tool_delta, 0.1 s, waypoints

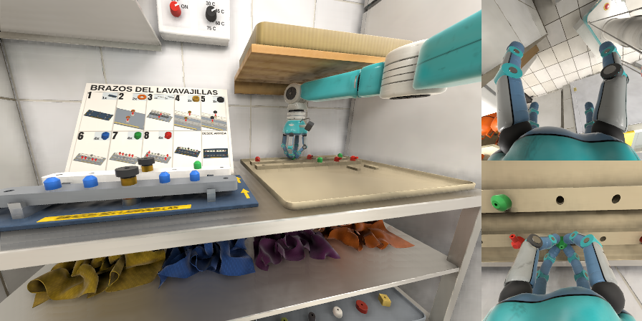R 197 102 596, 0 100 1, -83 -1 56, 11, tips 0 -13 123, 13 0 123, 0 12 124, -12 0 123. L -404 10 -105, 0 100 0, 83 0 56, 126, tips 0 73 123, 73 0 123, 0 -73 123, -73 0 123. Base. Head -34 12. Camera 136, 0 20 98, 100 0 0

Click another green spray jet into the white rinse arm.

R502501491485499500489t500511495i487500493m500484492r515500492 L500500499500501500500 B500500500 E504501
